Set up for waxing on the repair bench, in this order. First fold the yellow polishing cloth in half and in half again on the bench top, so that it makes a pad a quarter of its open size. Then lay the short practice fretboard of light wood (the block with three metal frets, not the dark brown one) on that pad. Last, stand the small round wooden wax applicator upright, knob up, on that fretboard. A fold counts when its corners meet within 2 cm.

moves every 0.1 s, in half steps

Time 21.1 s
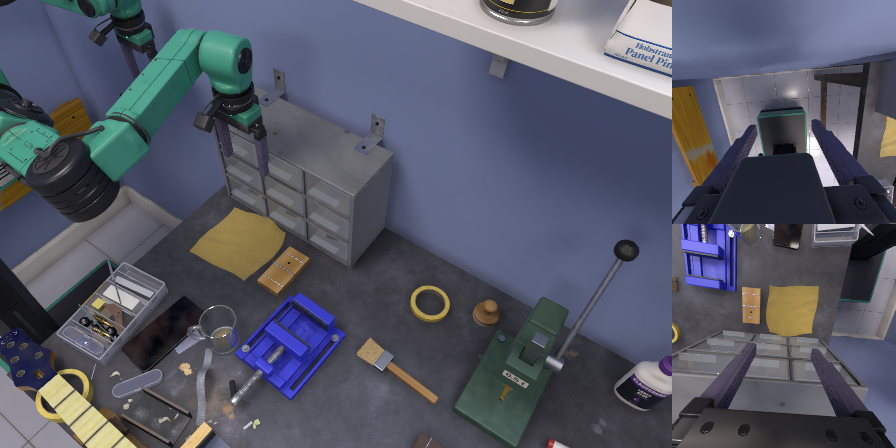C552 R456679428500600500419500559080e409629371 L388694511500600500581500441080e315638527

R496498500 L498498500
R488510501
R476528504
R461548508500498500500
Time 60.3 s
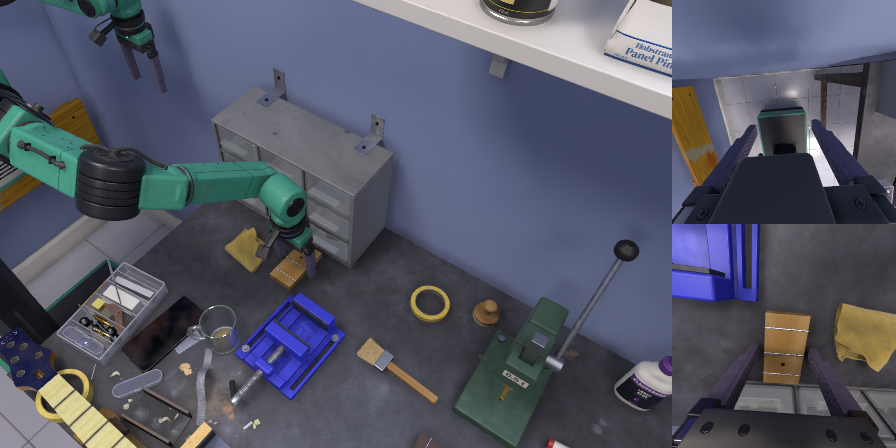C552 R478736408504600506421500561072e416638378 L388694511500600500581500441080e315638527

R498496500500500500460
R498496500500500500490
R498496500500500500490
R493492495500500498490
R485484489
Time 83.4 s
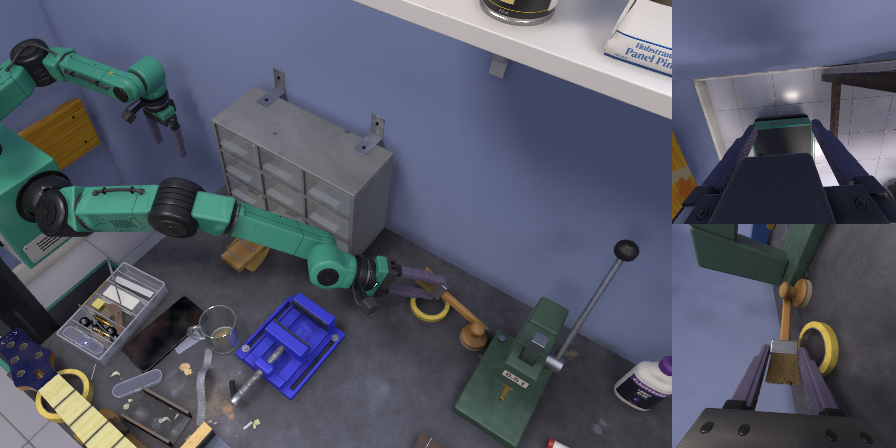C552 R550725386594535499466593490041e426681405 L388746511500600500581500441080e315690527

R466494481493514507500
R466496483493512509500e494478547
R468496485493512509500e494484547
R471496489495510507500e496488539
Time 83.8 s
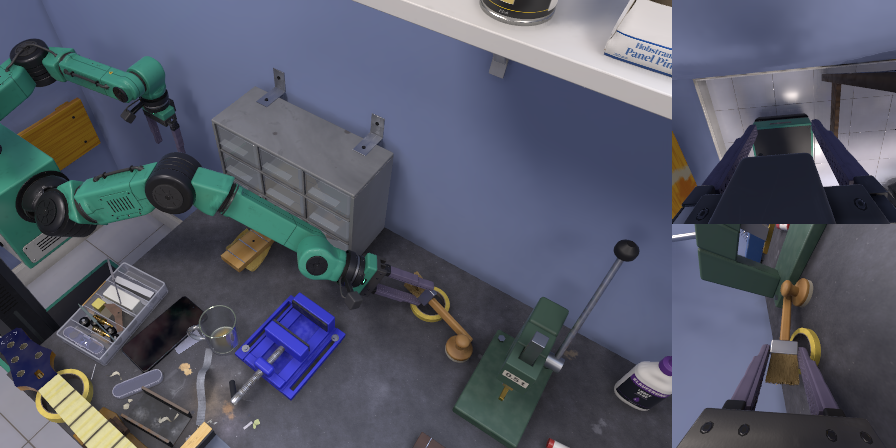C552 R544725382591540488459591489041e424675415 L388746511500600500581500441080e315690527

R473496492496506504500e495490531
R479496494496504504500
R486496495
hold
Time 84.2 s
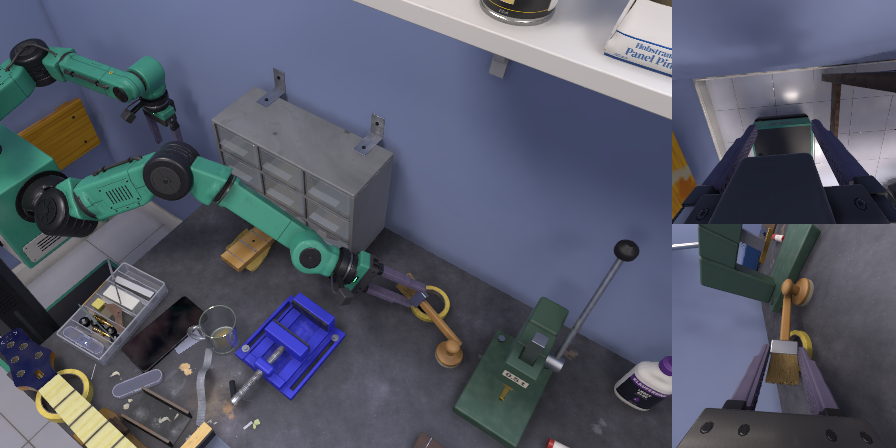C552 R540724381589542484456589488041e423673419 L388746511500600500581500441080e315690527

R496496500500502500500
R498498500
hold
hold
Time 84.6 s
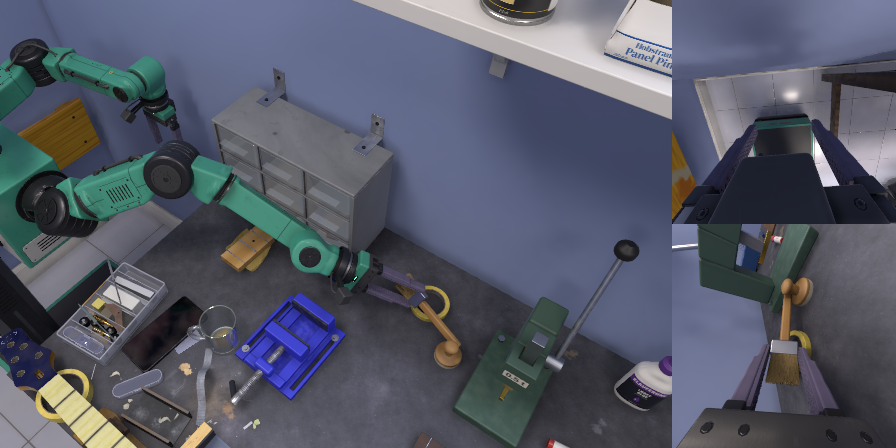C552 R540725381589542483456589488041e423673420 L388746511500600500581500441080e315690527

R502496496498500502500
R507496493496500504500
R513498491493500509500
R513496485491502511500
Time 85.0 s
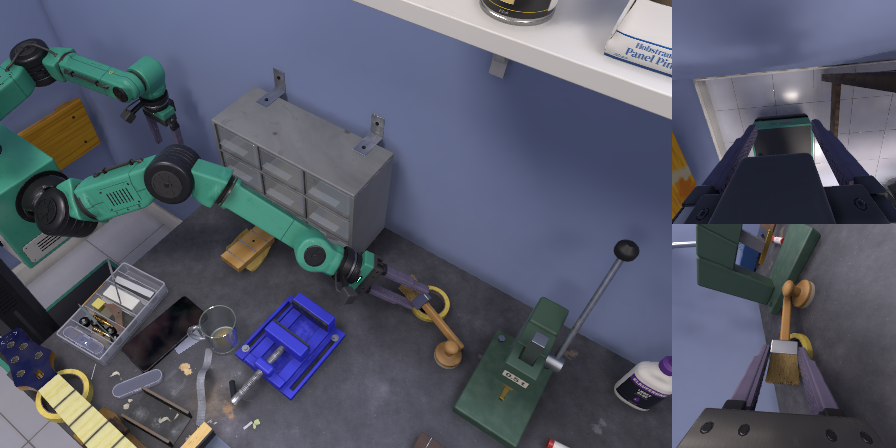C552 R541725380588544483453587487041e424675417 L388746511500600500581500441080e315690527

R498494480489506515500
R482494480490508517500
R472494484489510515500e496484498
R471496489491510513500
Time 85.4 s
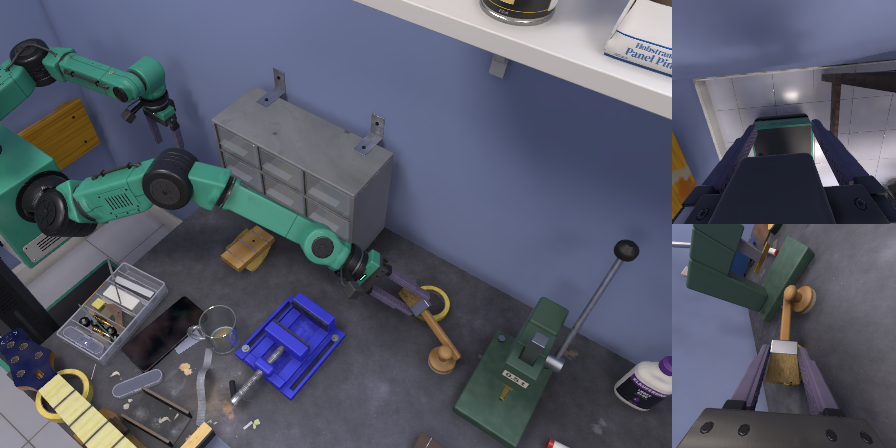C552 R540724376580553474442579482041e423673415 L388746511500600500581500441080e315690527

R471498493495508509500
R475498494497506506500
R482498496496504504500
R487498495498502504500
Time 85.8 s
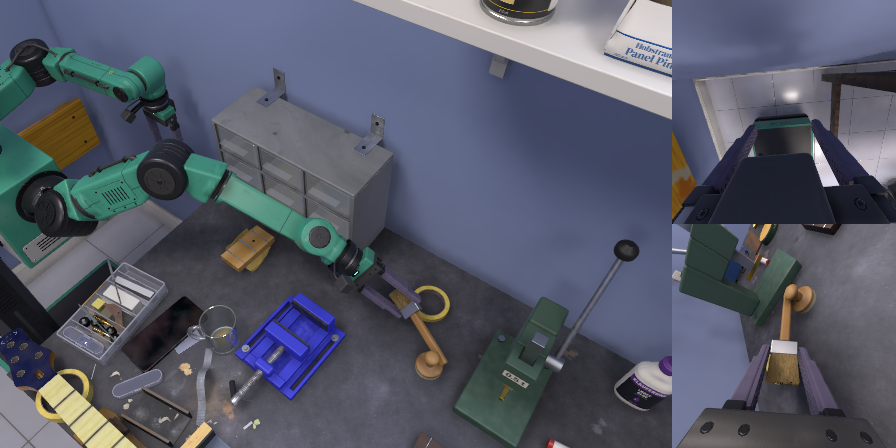C552 R535724375576556468437576483041e422670417 L388746511500600500581500441080e315690527

hold
R496496498
R496496500
hold
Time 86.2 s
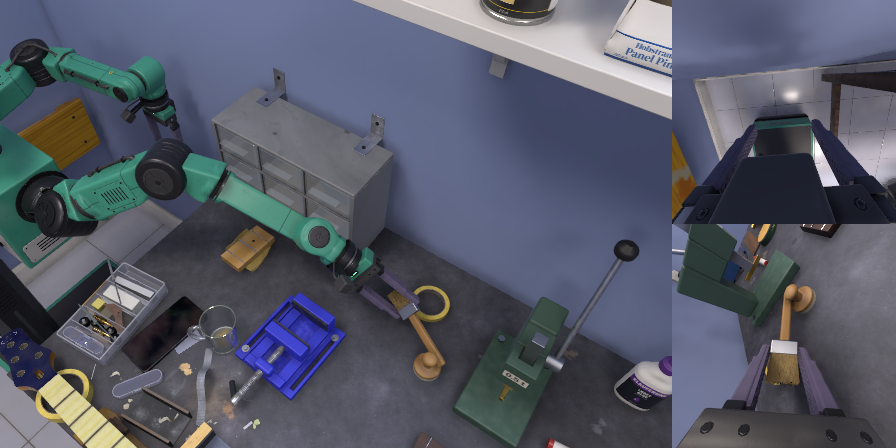C552 R535724374575557468436575483041e421669416 L388746511500600500581500441080e315690527

hold
R492496497500502500500
R489496495500504500500
R489496495e498498504
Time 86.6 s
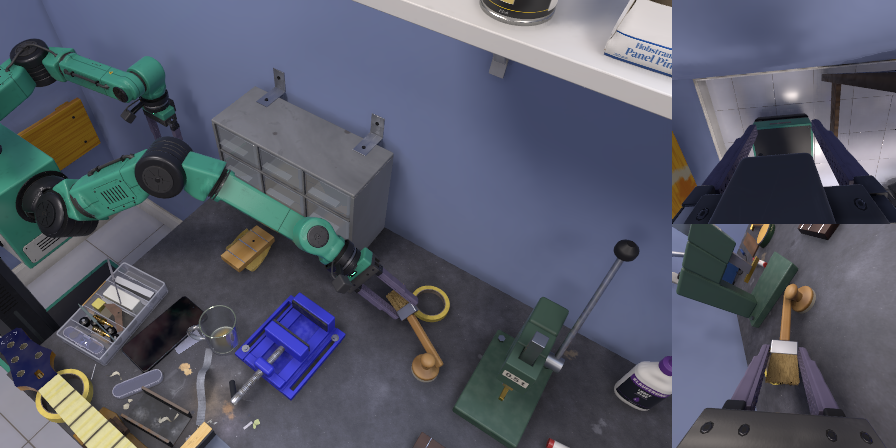C552 R534724374575557467436575484041e421669417 L388746511500600500581500441080e315690527

R490498497500502500500e498496502
Re498498500
hold
hold
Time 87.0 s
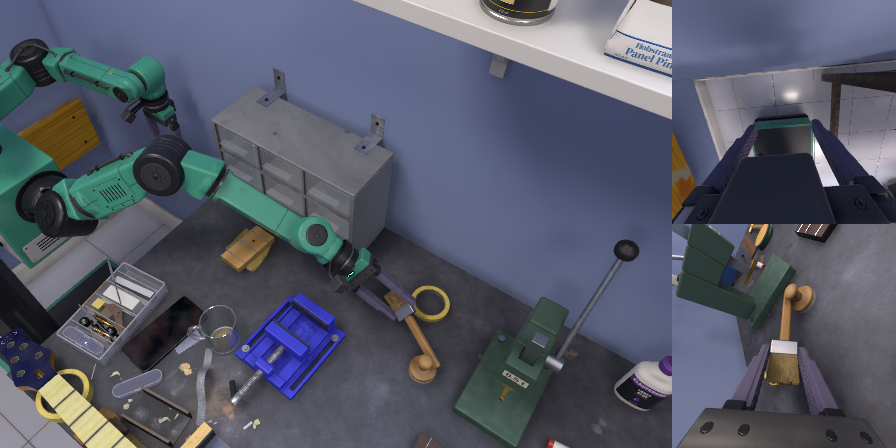C552 R533724374575558466435575484041e421668417 L388746511500600500581500441080e315690527

hold
R501492506500498498500
R503486512498496500500
R503472512494492505500
R503456508489488509500
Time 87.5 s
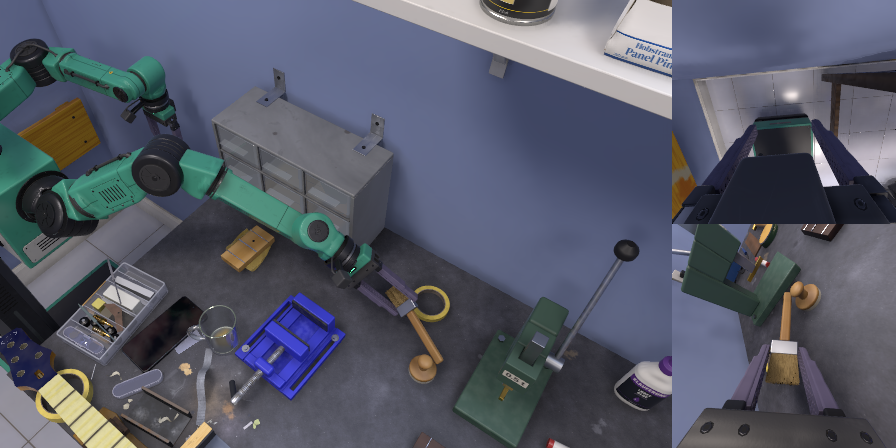C552 R534722375575558468435573481041e420667416 L388746511500600500581500441080e315690527

R496448496481486514500
R486450483476484520500
R479472468470480525500
R474494454466478527500
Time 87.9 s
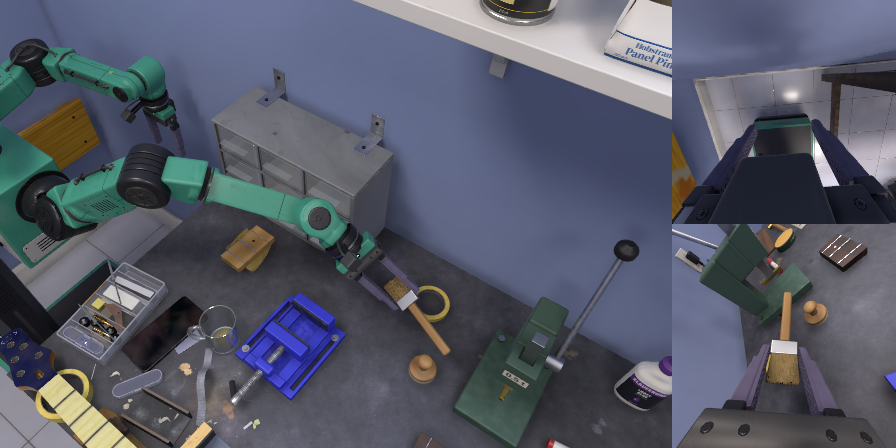C552 R533713373571562467430562464041e417663404 L388746511500600500581500441080e315690527

R471508446464478527500
R469508447464478527500
R469508447465478529500
R469510447465478529500
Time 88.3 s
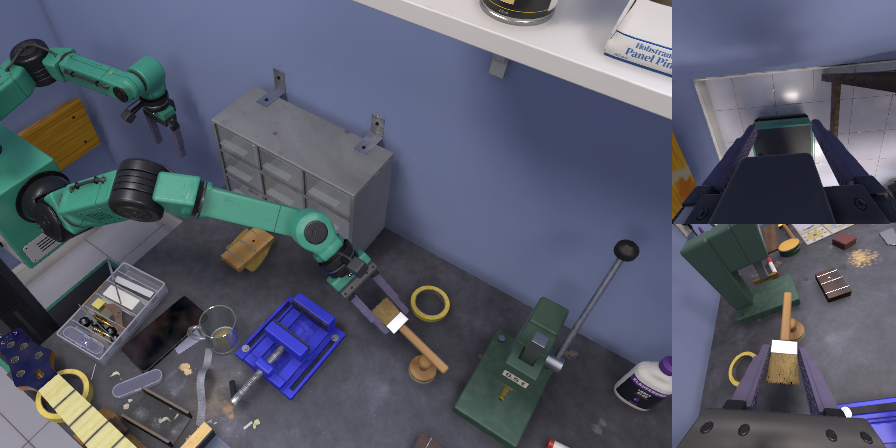C552 R526715361563567461428530437041e415664397 L388746511500600500581500441080e315690527

R469516447464480527500e501508488
R471524450468480525500e504506496
R479540464478486518500
R486556481489494509500
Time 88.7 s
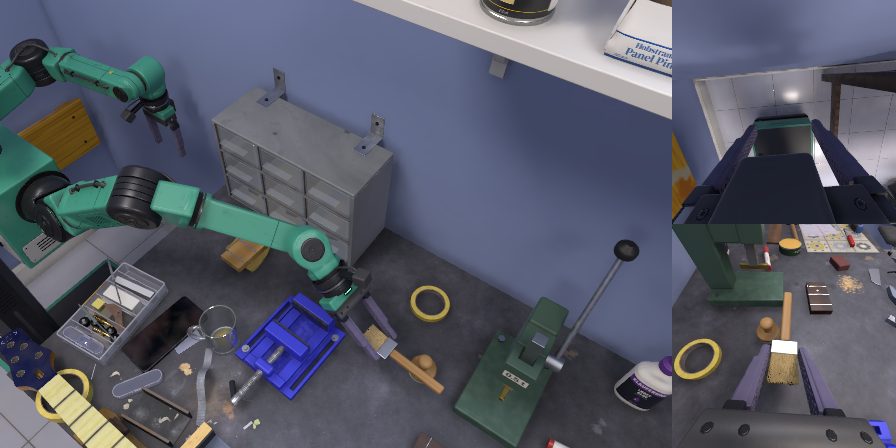C552 R521721351556569454435502424041e415665395 L388746511500600500581500441080e315690527

R491560491
R496552496
R496536498
R496522500
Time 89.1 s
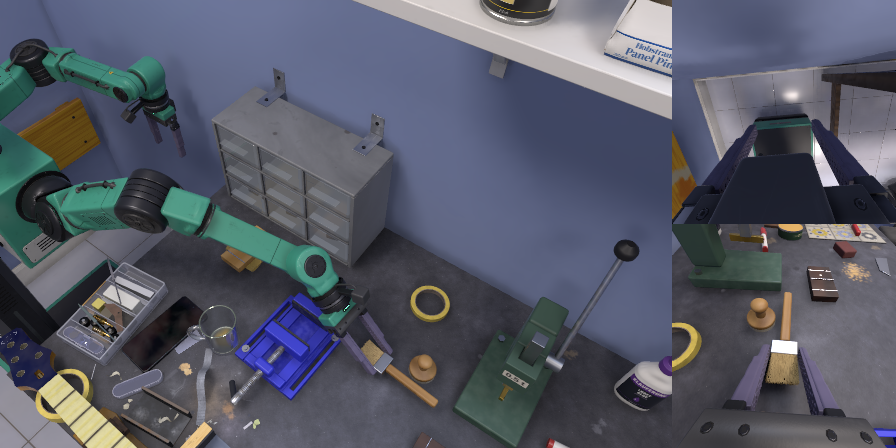C552 R520733350556568453435500424041e418668396 L388746511500600500581500441080e315690527

R496510500
R498504500
R498502498
hold
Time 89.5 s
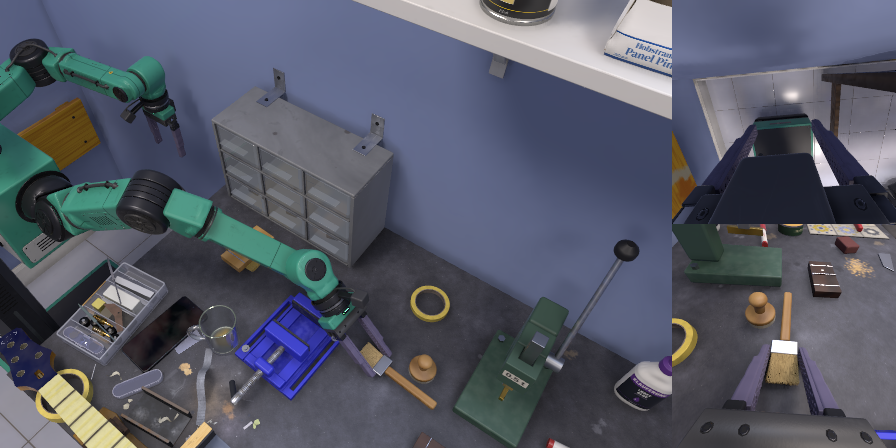C552 R520735350556569453435500424041e418669396 L388746511500600500581500441080e315690527

hold
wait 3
R498494502
hold
hold
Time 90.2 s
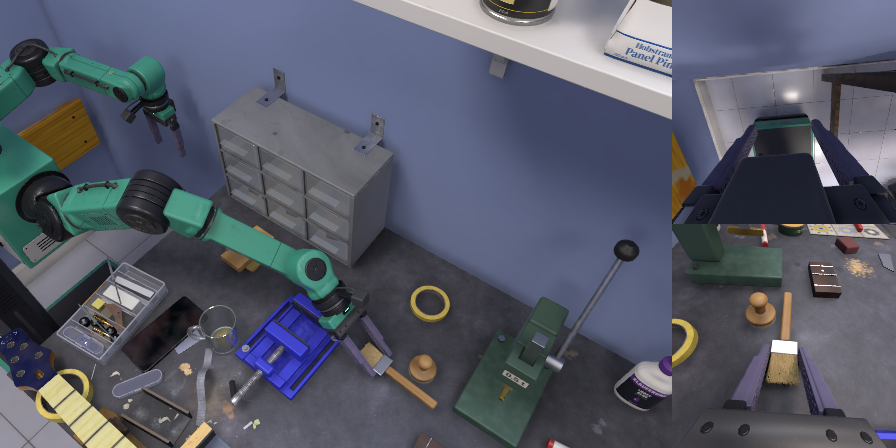C552 R520735350556568453436500424041e418669396 L388746511500600500581500441080e315690527

hold
R498500498
R498500498500500500510
R496500500500500500509
R496498500
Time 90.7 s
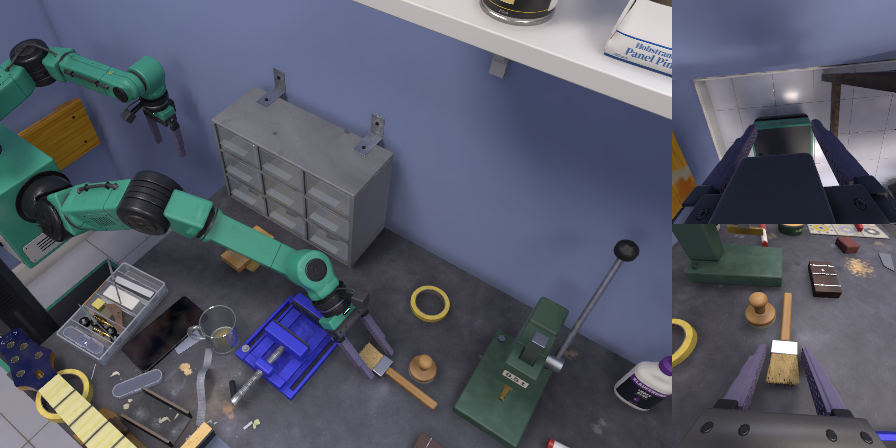C552 R520735350556569453435500424051e418669396 L388746511500600500581500441080e315690527

hold
R498494500
R498484502
R498472502498498498500
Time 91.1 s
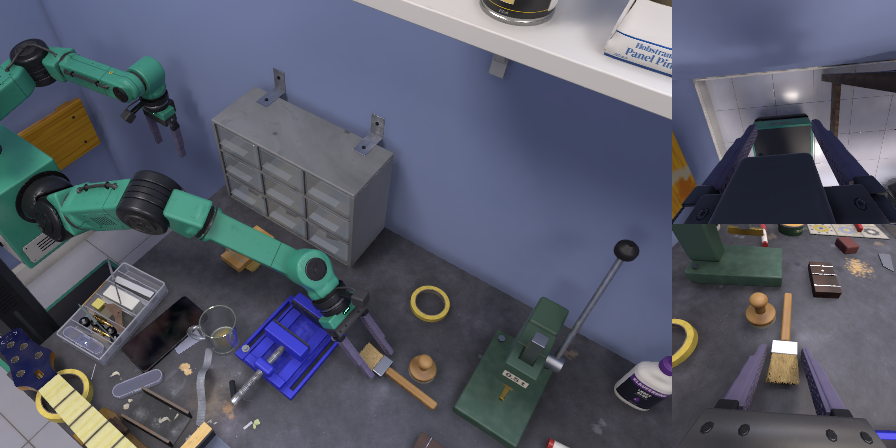C552 R520734350556569453435500424050e418669396 L388746511500600500581500441080e315690527

R510460501495488492500e495488507
R522458500493478487500e497488508
R530468497492474483500e503496516
R528482495492476483500
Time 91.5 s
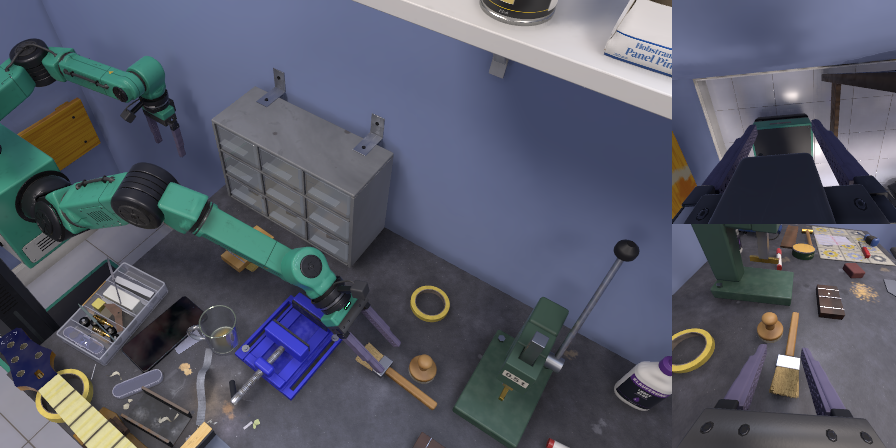C552 R525727350567562458446501416050e417666398 L388746511500600500581500441080e315690527

R528488495491474485500
R534488499490470483500
R546486500488464477497e537574529
R546494496490472481500e520560478
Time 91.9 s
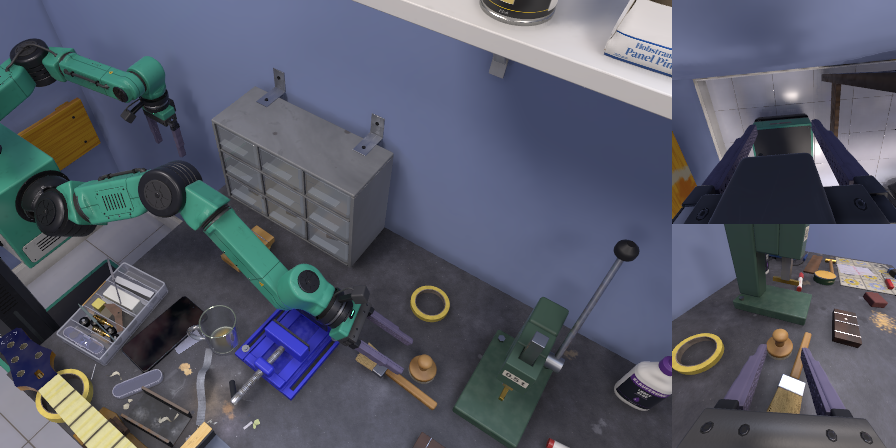C552 R533725350582550470465500406047e424676409 L388746511500600500581500441080e315690527

R539504488495484488500e509548451
R531510491497492494500e503540447
R523508492e500534452
R516506495e498528460
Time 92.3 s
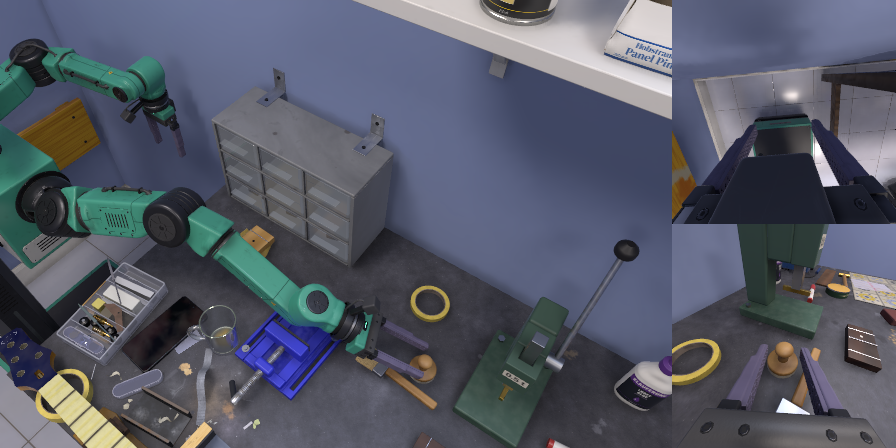C552 R540727348586545475473499404047e425684399 L388746511500600500581500441080e315690527

R510502495e495522468
R504498496502500498500e496514480
Re499508492
hold
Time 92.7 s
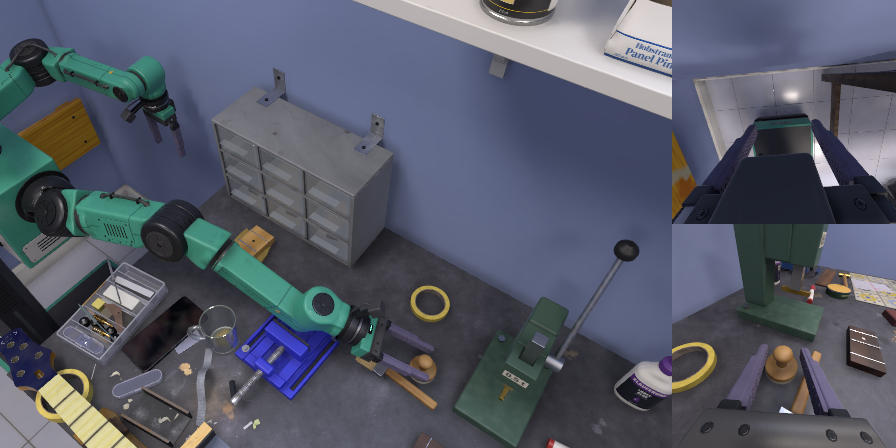C552 R542728347586544475473500404047e424687395 L388746511500600500581500441080e315690527

hold
R496498500
hold
R496498500500500500460
R496498500500500500460
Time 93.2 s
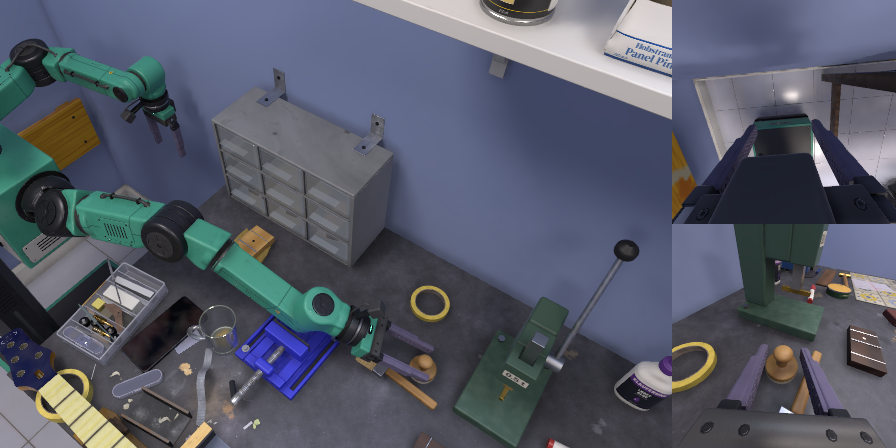C552 R542728347586544476473500404047e424687395 L388746511500600500581500441080e315690527

R496496500500500500460
R496496500500500500460
R496496500500500498490
R496496500500500498490
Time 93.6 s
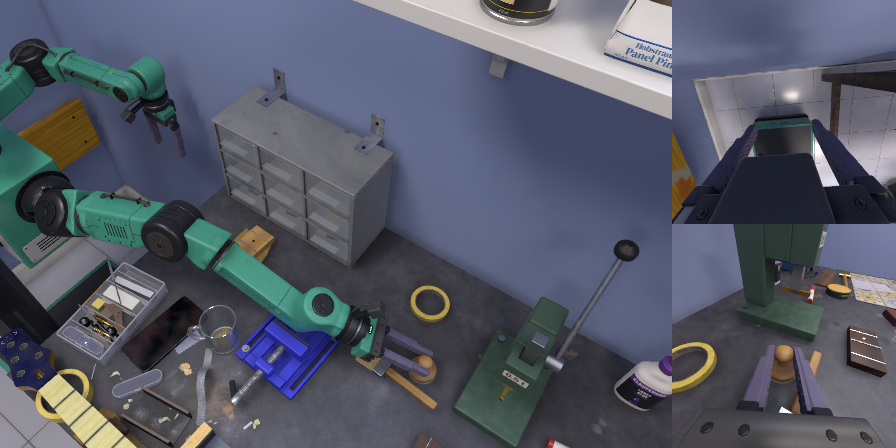C552 R542728347586544476473500404025e424687395 L388746511500600500581500441080e315690527

R496498500500500500490
hold
hold
hold
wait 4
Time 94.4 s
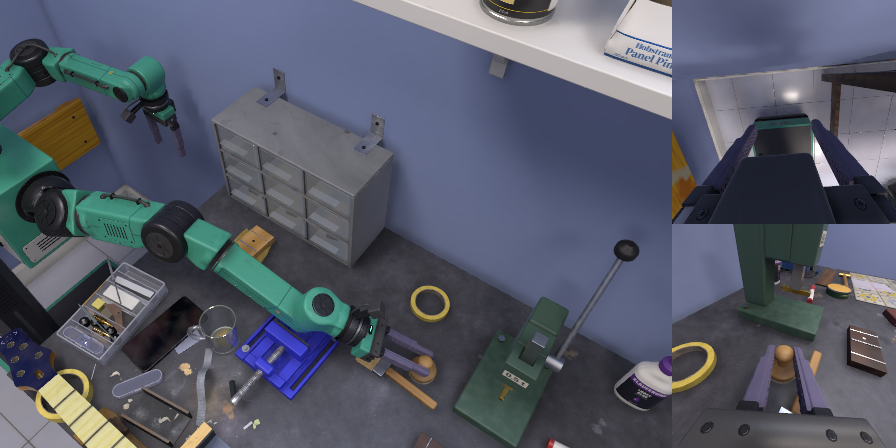C552 R542728347586544476473500404025e424687395 L388746511500600500581500441080e315690527

R494496501
hold
hold
hold
R496496500 L498496500
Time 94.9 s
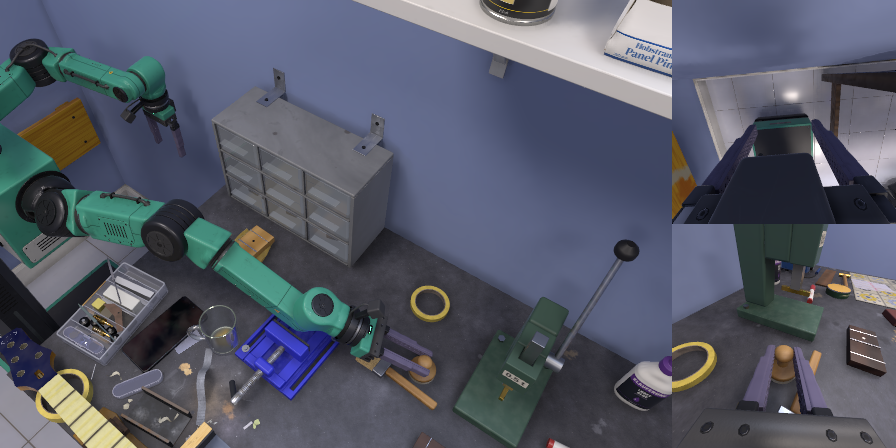C552 R542728347586544476473500404025e424687395 L388746511500600500581500441080e315690527

R496488500e500492500 L498490500e502490500
R496476500e500480500 L498478498e502478500
R494466501e500468500 L498468498e502468500
R494458501e500462500 L496458500e502460498
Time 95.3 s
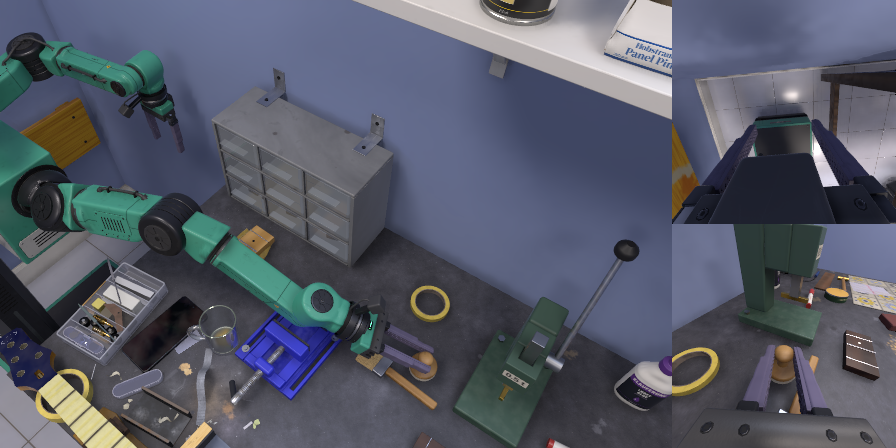C552 R542723347586544476473500404025e424683395 L388741511500600500581500441080e315686527

R496446502e498456498 L498448500e502456498
R496444502e498454498 L498446500e502456498
R496450500e500458498 L498452500e502458498
R496454500e500460498 L498456500e502458500
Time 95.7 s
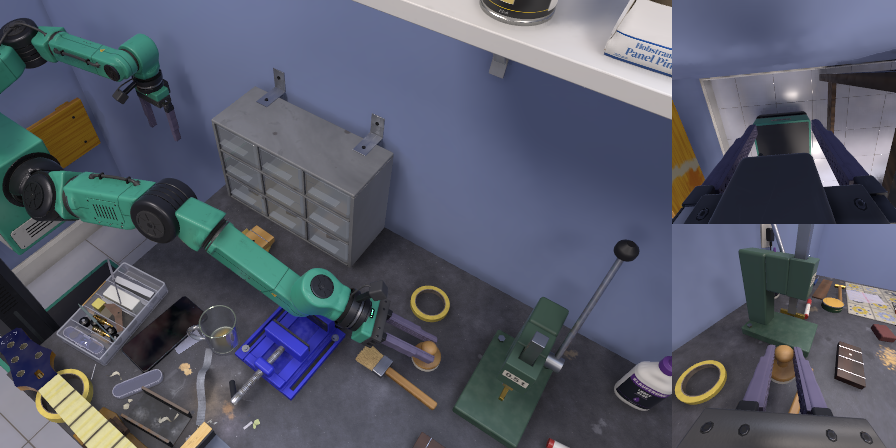C552 R542712347586544475473500404025e424673395 L388731511500600500581500441080e315677527

R496456498e500462498 L498458500e502460500
R496458500e500462500 L498460500e502460500
R496456500e502462500 L498458498e502458500
R496454500e500460500 L498456498e502456500
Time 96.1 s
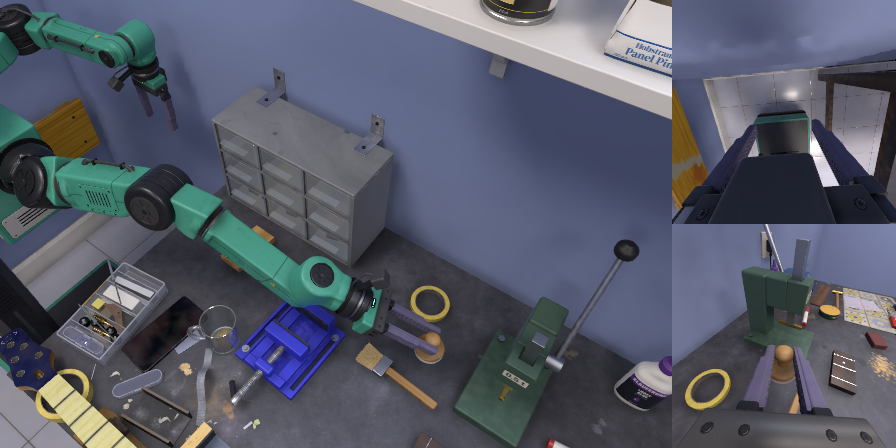C552 R542703347586544475473500404025e424664395 L388722511500600500581500441080e315668527

R496452500e500458500 L498454500e502456500
R496450500e500456500 L496452500e502454498
R496450500e500456500 L496452500e502454500
R494452501e500456500 L498452500e502454498
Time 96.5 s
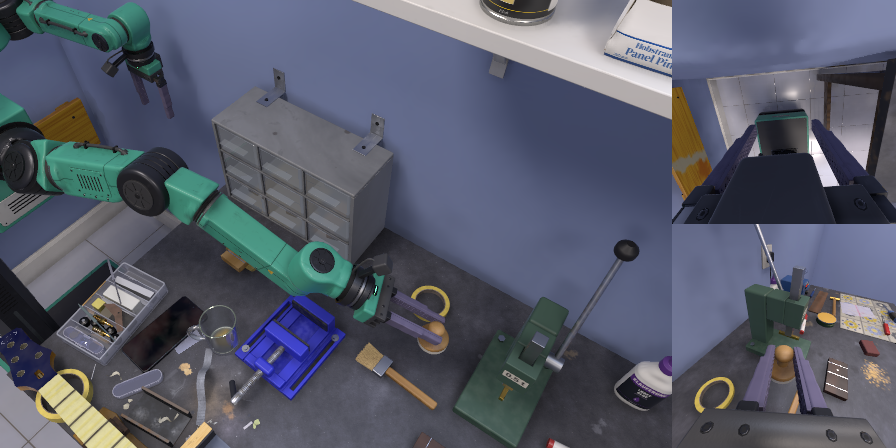C552 R542694347586544476473500404025e424654395 L388712511500600500581500441080e315658527

R494456501e500458500 L498456498e504458498
R496456500e500460500 L498458498e502460500
R496452500e500458500 L498454500e502456500
R496450500e500456500 L498452500e502454498
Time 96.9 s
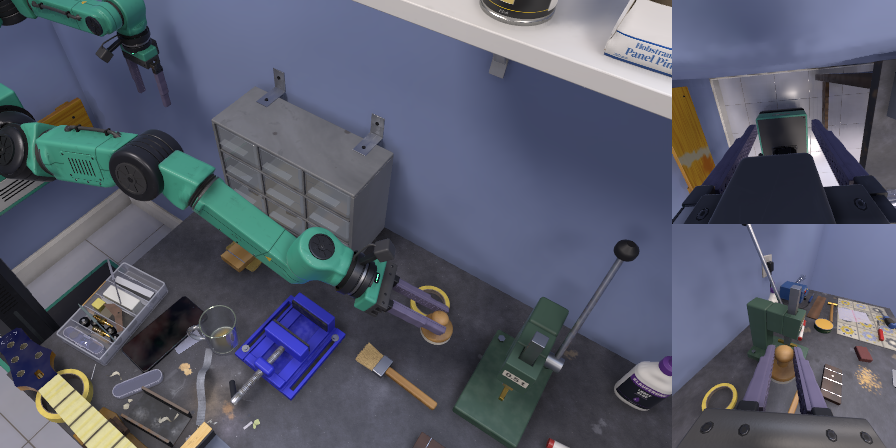C552 R542684347586544475473500404025e424645395 L388703511500600500581500441080e315649527

R494454501e500458500 L496456498e502456500
R494464501e502464502 L496466498e502462500
R496474500e502476502 L498478500e502472500
Re502492498 L498488500
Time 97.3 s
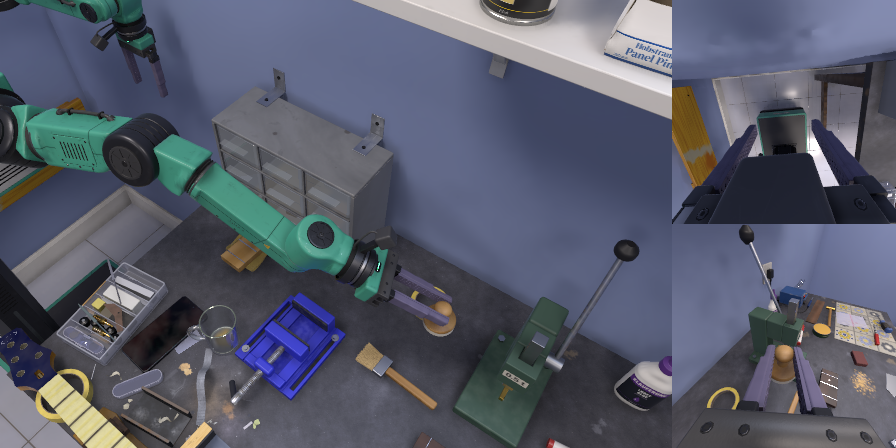C552 R542678347586544475473500404025e425637395 L388697511500600500581500441080e315640527

hold
hold
hold
L496498500
hold
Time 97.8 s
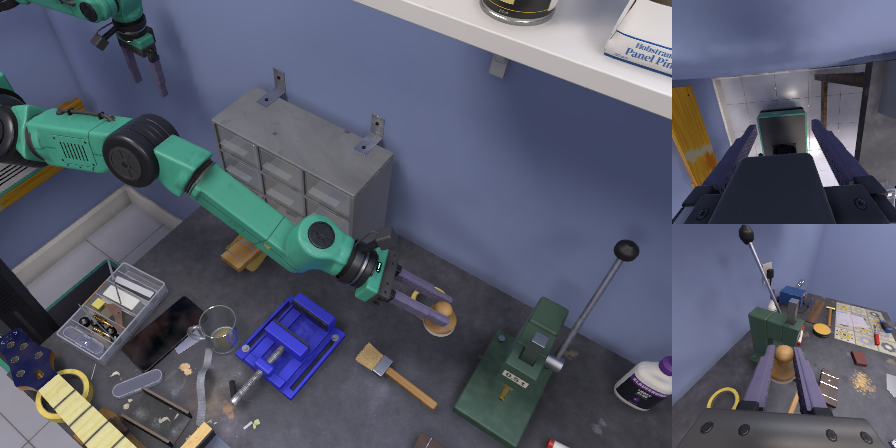C552 R542678347586544476473500404025e424637395 L388696511500600500581500441080e315640527

R494496501
Re505508514
Re508514521
hold
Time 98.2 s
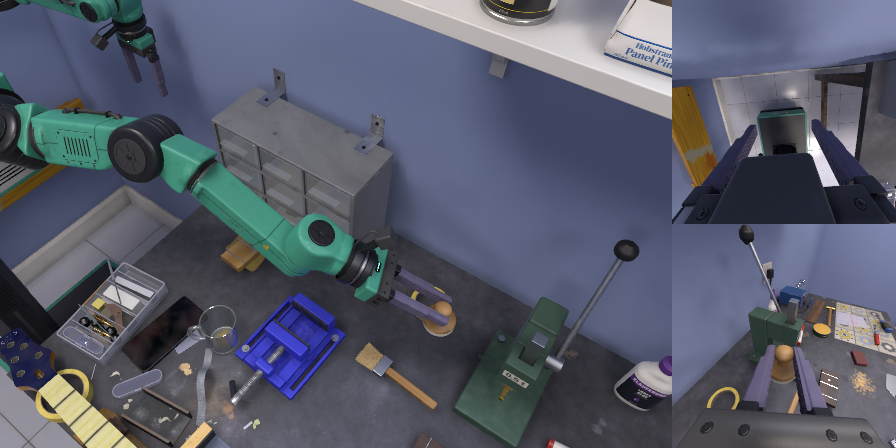C552 R542678347586544476473500404025e425638397 L388696511500600500581500441080e315640527

R492500499500506500500e505506516
R481508492502514504500e504496522
R471512489505522508500
R467514487505524510500
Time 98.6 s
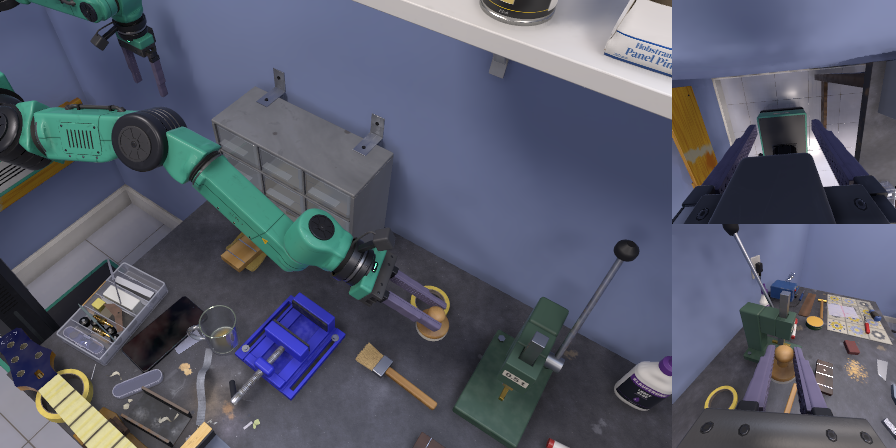C552 R539680345581548467462501407025e426637401 L388696511500600500581500441080e315640527

R465516487505526512500
R461518488505526512500
R439526492507530511500e484452498
R419532497507532511500e483444512
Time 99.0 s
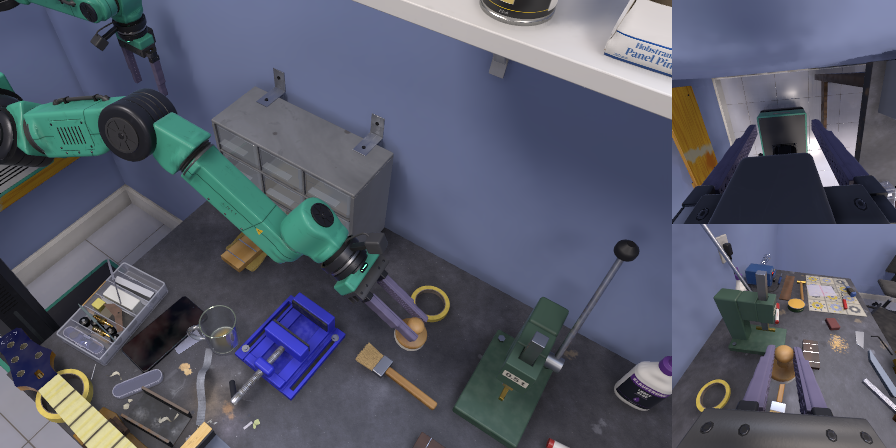C552 R531685343571555455446501416025e424629401 L388696511500600500581500441080e315640527

R424522505503524508500
R437514512
R449512515
R457510514
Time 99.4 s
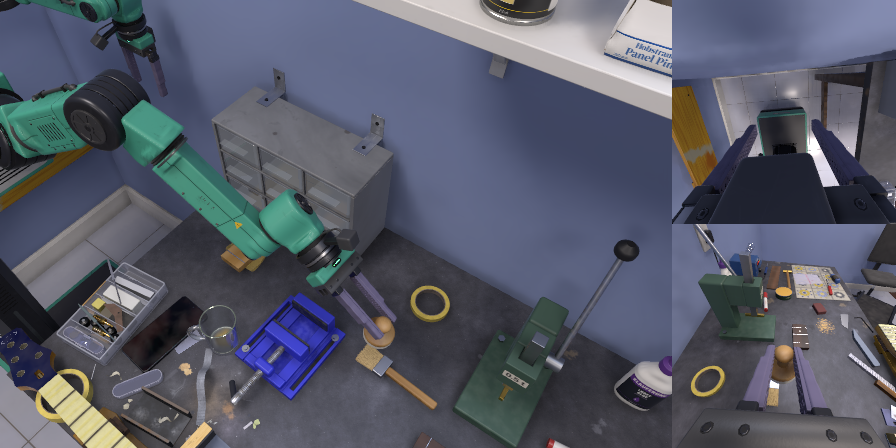C552 R518689346564557449438500422025e418618395 L388696511500600500581500441080e315640527

R459508514
R446510521500498500500
R421516534500496498500
R406518545500490496500
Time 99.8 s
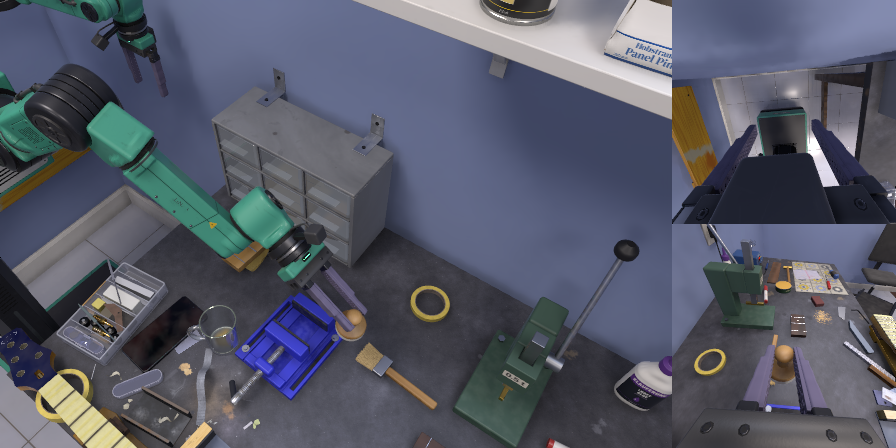C552 R505692352566556450440500420025e409612388 L388697511500600500581500441080e315640527

R407520557500480496500
R416522566500468496500
R429524575500456496500
R439524578500450496500
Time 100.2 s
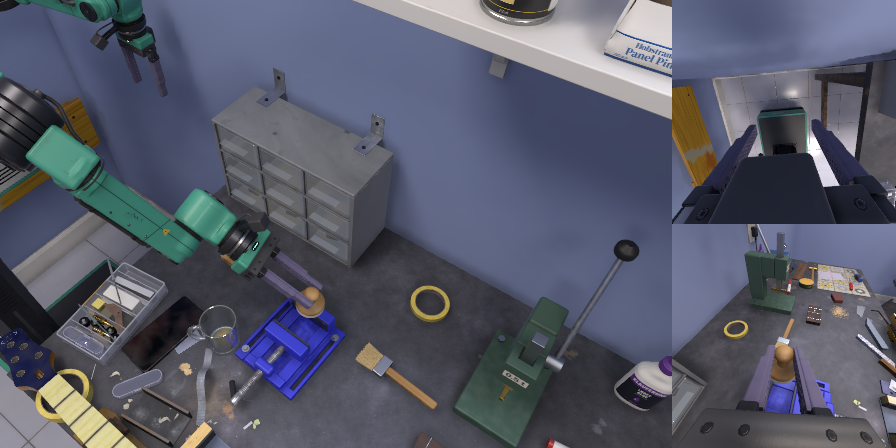C552 R490696364577553465458501409025e396608377 L388696511500600500581500441080e315640527

R445520577500448496500
R447518575502446496500e447526449
R447518575502446496500e447532451
R447520575500448496500e445542451
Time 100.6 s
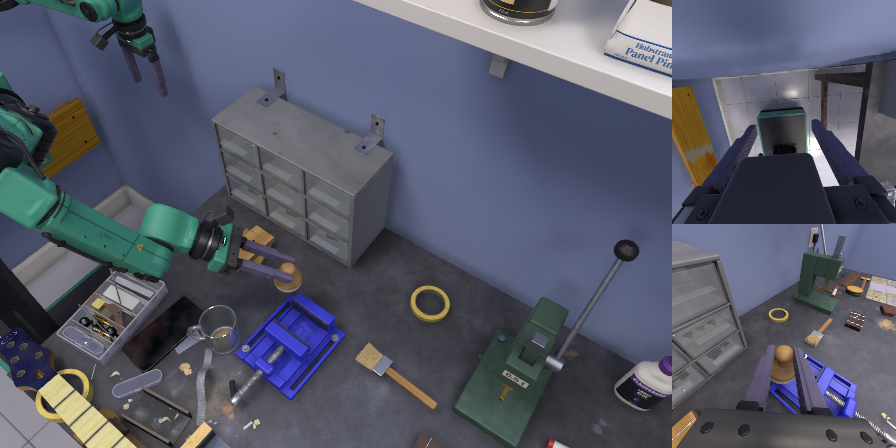C552 R478700383587549500499503400025e384613366 L388696511500600500581500441080e315640527

R445520575500448496500e443548453
R445518575500446496500e457536468
R444520571498446496500e489510491
R444520569498448498500e526484516
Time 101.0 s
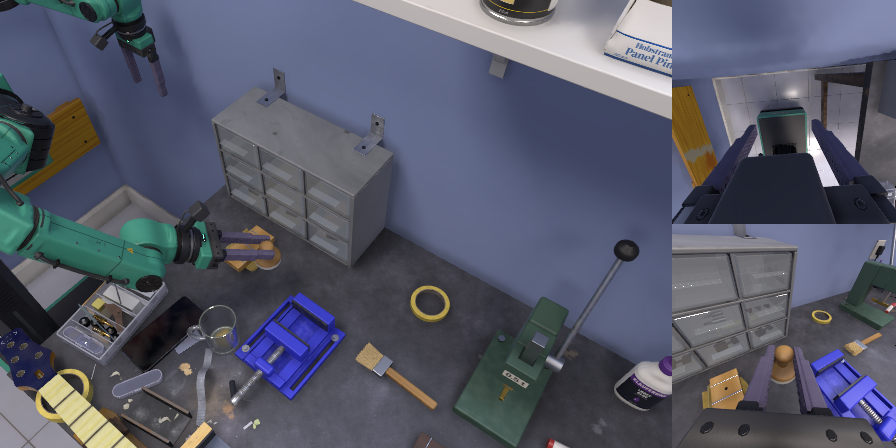C552 R466704398583546532536501407025e377620360 L388696511500600500581500441080e315640527

R443520574498448498500e549472528
R440526572498450498500e550486523
R442532566500458496500
R450536549500470498500
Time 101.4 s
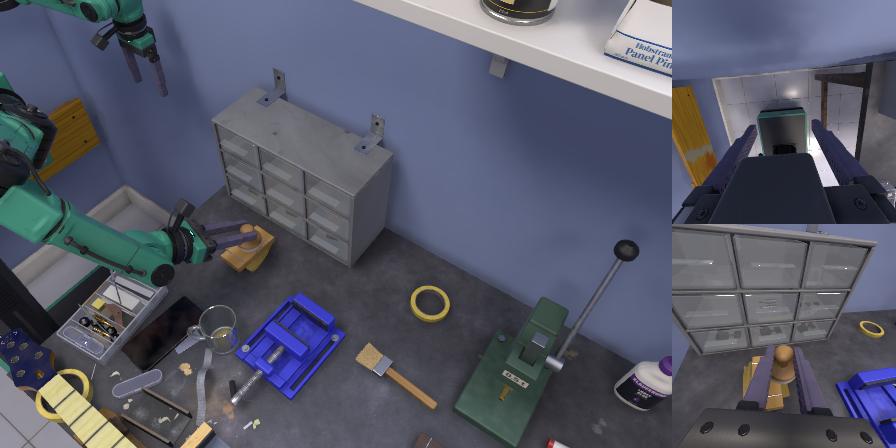C552 R455710413569544557564500423025e385618363 L388697511500600500581500441080e315640527

R465536529
R477532514
R485522507
R490512505
